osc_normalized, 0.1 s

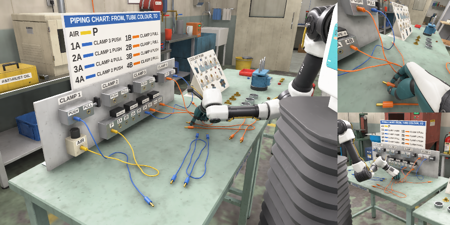R 371 -488 15, 44 -17 -88, -36 -93 0, 2, tips 17 35 125, 16 59 126, 6 44 74, -10 40 66, -21 39 60. Base. Camera 486 638 528, 0 -92 -38, -100 0 1

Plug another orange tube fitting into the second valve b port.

[0.000, 0.000, 0.000, 0.000, 0.000, 0.000, 1.00, 0.000, 0.000, 0.000, 0.000, 0.000, 0.000, 0.000, 0.000, 0.000, 0.000, 0.000, 0.000, 0.000, 0.000, 0.000, 0.000, 0.000, 0.000]
